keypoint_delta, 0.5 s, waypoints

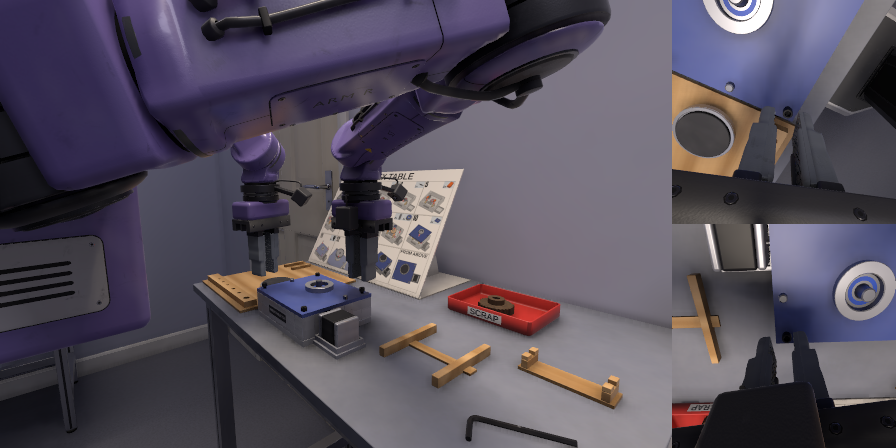R 40 160 554, 0 100 0, -72 0 70, 18. L -135 160 599, 0 100 0, -61 0 -80, 18. Base. Camera 253, 0 14 99, 100 2 0

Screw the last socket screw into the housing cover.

R501522503503500503496500495 L499522497503499497496499502 B500500500
